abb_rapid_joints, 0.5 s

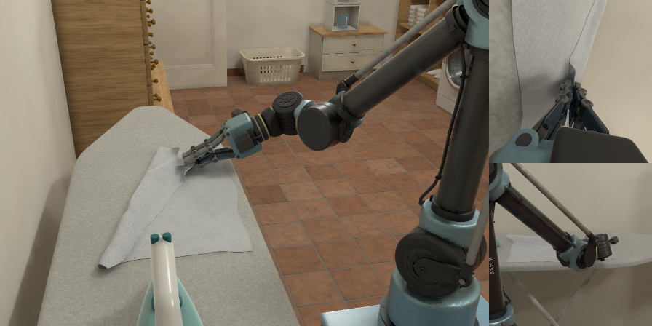R joints -34 -3 133 64 59 -167, 579 452 911, -1 93 -37, -1 37 93, 3. Camera -471 543 1409, 88 -18 -44, -20 -98 0
MoveAbsJ [-33.9,-3.4,133.5,64.2,59.3,-167.2], vmax, fine, tool0;
g_MoveTo 3.0;

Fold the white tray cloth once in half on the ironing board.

MoveAbsJ [-34.3,-4.0,132.2,64.0,59.1,-166.9], vmax, fine, tool0;
g_MoveTo 36.1;
